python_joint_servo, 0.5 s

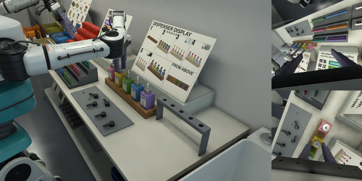R joints 89 23 -83 66 -93 96 -50, 574 -154 957, -1 1 -100, 100 6 -1, 44. L joints 92 55 -74 91 -67 74 -164, 540 174 1090, 21 -60 -77, 41 77 -48, 128. Torso joints 365. Base. Camera -177 -895 1445, 66 55 -51, 64 -77 0
right.servo_j([1.553, 0.401, -1.445, 1.155, -1.627, 1.674, -0.876])
right.gripper.move(0.044)
left.servo_j([1.598, 0.956, -1.288, 1.595, -1.176, 1.296, -2.855])
left.gripper.move(0.128)
torso.move(0.365)
base.move(0.000, 0.000, 0.000)

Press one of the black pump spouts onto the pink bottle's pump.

right.servo_j([1.605, 0.463, -1.407, 1.348, -1.574, 1.748, -0.780])
right.gripper.move(0.040)
